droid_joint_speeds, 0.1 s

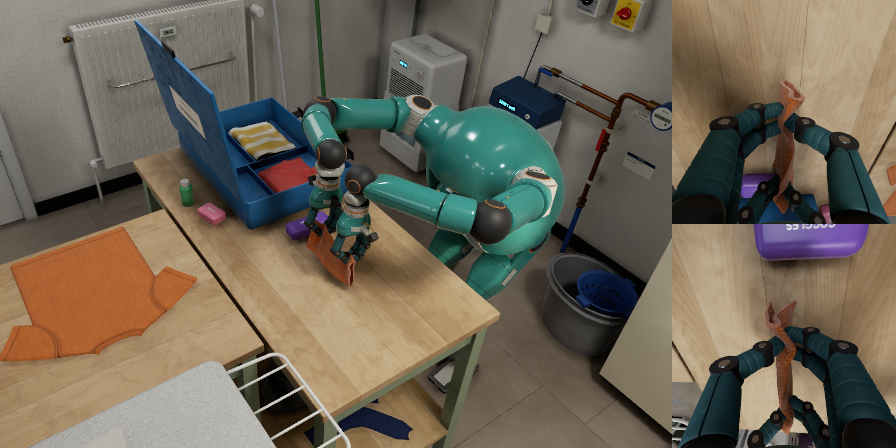R joints 128 45 -70 83 95 -98 -112, 570 -38 897, 8 0 -100, -100 1 -8, 0, tips 0 -7 142, 12 8 144, -12 8 144. L joints 137 54 -86 88 -75 88 63, 568 81 894, 8 0 -100, 100 -1 8, 0, tips 0 7 142, 12 -8 144, -12 -8 144. Torso joints 304. Base. Camera 1243 947 1925, -45 -62 -64, -83 56 4

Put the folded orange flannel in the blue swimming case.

[0.23, 0.10, -0.04, 0.23, -0.02, 0.03, 0.17, 1.00, 0.000, 0.000, 0.000, 0.000, 0.000, 0.000, 0.000, 0.000, 0.000, 0.20, 0.10, 0.06, 0.23, -0.10, 0.03, 0.19, 1.00, 0.000, 0.000, 0.000, 0.000, 0.000, 0.000, 0.000, 0.000, 0.000, -0.010, 0.000, 0.000, 0.00]
